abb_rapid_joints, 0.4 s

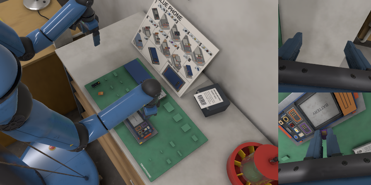R joints 4 10 92 0 -102 20, 498 -245 53, 0 1 -100, 41 91 1, 14. L joints 0 16 99 0 -114 0, 520 216 132, 1 0 -100, 0 100 0, 94. Torso joints 780. Base. Camera 125 -563 1069, 35 36 -86, 78 -63 6
T_ROB_R: MoveAbsJ [4.1,10.2,92.3,0.3,-102.4,20.0], vmax, fine, tool0;
T_ROB_R: g_MoveTo 14.3;
T_ROB_L: MoveAbsJ [-0.1,15.6,99.3,-0.1,-114.2,0.0], vmax, fine, tool0;
T_ROB_L: g_MoveTo 94.0;
Set_torso [780.0];
Set_base [0.0,0.0,0.0];

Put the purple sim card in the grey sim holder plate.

T_ROB_R: MoveAbsJ [8.3,5.6,97.9,-0.3,-103.6,-4.5], vmax, fine, tool0;
T_ROB_R: g_MoveTo 11.9;
T_ROB_L: MoveAbsJ [-0.1,15.7,99.2,-0.1,-114.1,0.0], vmax, fine, tool0;
Set_base [0.2,0.0,0.0];
